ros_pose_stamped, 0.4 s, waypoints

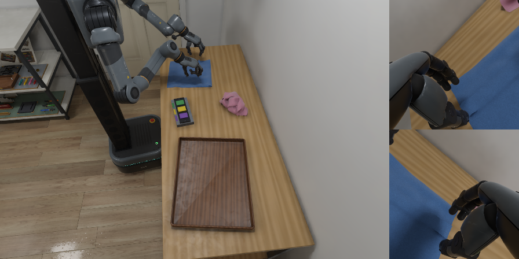R 453 -113 82, 8 -2 -100, 98 -19 8, 46, tips 17 16 123, 26 78 125, 6 79 125, -13 40 67. L 519 75 83, 8 -3 -100, -92 39 -8, 47, tips 17 -15 124, 26 -79 125, 6 -79 124, -13 -40 67. Base. Camera 209 -1118 953, 14 57 -81, 97 -25 -1
right_pose: {position: {x: 0.4531, y: -0.1131, z: 0.0823}, orientation: {x: 0.771, y: 0.635, z: 0.025, w: 0.032}}
right_gripper: {position: 0.0462}
right_thumb: {thumb_x: 0.0168, thumb_y: 0.0155, thumb_z: 0.1235}
right_index: {index_x: 0.0264, index_y: 0.0779, index_z: 0.1247}
right_middle: {middle_x: 0.0056, middle_y: 0.0787, middle_z: 0.1245}
right_ring: {ring_x: -0.0131, ring_y: 0.0401, ring_z: 0.0670}
left_pose: {position: {x: 0.5195, y: 0.0746, z: 0.0825}, orientation: {x: -0.550, y: 0.834, z: -0.035, w: 0.022}}
left_gripper: {position: 0.0470}
left_thumb: {thumb_x: 0.0166, thumb_y: -0.0152, thumb_z: 0.1237}
left_index: {index_x: 0.0265, index_y: -0.0788, index_z: 0.1245}
left_middle: {middle_x: 0.0056, middle_y: -0.0786, middle_z: 0.1243}
left_ring: {ring_x: -0.0131, ring_y: -0.0402, ring_z: 0.0671}
base: {forward: 0.0000, left: 0.0000, turn_left: 0.000}

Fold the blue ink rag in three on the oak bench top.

right_pose: {position: {x: 0.4171, y: -0.1031, z: 0.0838}, orientation: {x: 0.772, y: 0.636, z: 0.005, w: 0.006}}
right_gripper: {position: 0.0460}
right_thumb: {thumb_x: 0.0168, thumb_y: 0.0156, thumb_z: 0.1235}
right_index: {index_x: 0.0266, index_y: 0.0771, index_z: 0.1247}
right_middle: {middle_x: 0.0056, middle_y: 0.0788, middle_z: 0.1245}
right_ring: {ring_x: -0.0134, ring_y: 0.0400, ring_z: 0.0662}
left_pose: {position: {x: 0.4822, y: 0.0882, z: 0.0837}, orientation: {x: -0.551, y: 0.835, z: -0.006, w: 0.003}}
left_gripper: {position: 0.0472}
left_thumb: {thumb_x: 0.0166, thumb_y: -0.0153, thumb_z: 0.1238}
left_index: {index_x: 0.0264, index_y: -0.0785, index_z: 0.1238}
left_middle: {middle_x: 0.0056, middle_y: -0.0792, middle_z: 0.1244}
left_ring: {ring_x: -0.0133, ring_y: -0.0402, ring_z: 0.0663}
